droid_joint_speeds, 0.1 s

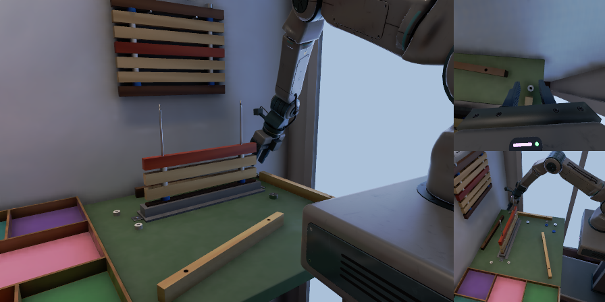R joints 1 58 -16 84 70 26 96, 744 -89 62, 48 14 -87, 28 -96 0, 38. Torso joints 580. Base. Camera -103 461 315, 87 -45 -21, -46 -89 -1

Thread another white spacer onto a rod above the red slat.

[0.03, 0.06, 0.04, -0.03, 0.04, -0.03, -0.05, 0.65, -0.001, 0.000, 0.000, 0.00]
